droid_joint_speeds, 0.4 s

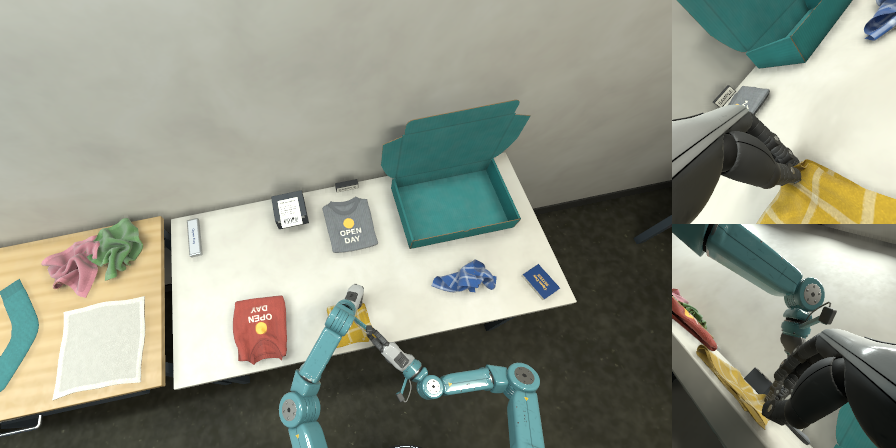R joints 83 30 -81 122 -24 -54 79, 612 40 42, 72 43 -54, 42 35 84, 28, tips 15 25 125, 21 68 126, 4 68 125. L joints 99 15 -53 70 55 -77 20, 740 65 31, 0 -9 -100, -91 41 -3, 0, tips 14 -38 126, 21 -50 125, 5 -49 126. Torso joints 73. Base. Camera 426 131 1344, 43 -3 -90, -18 -98 -5

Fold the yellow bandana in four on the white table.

[0.06, 0.20, 0.02, 0.36, 0.14, -0.16, -0.08, 0.71, 0.000, 0.000, 0.000, 0.000, 0.000, 0.000, 0.000, 0.000, 0.000, 0.01, 0.00, 0.00, 0.00, 0.00, -0.01, 0.00, 1.00, 0.000, 0.000, 0.000, 0.000, 0.000, 0.000, 0.000, 0.000, 0.000, -0.003, 0.000, 0.000, 0.000]
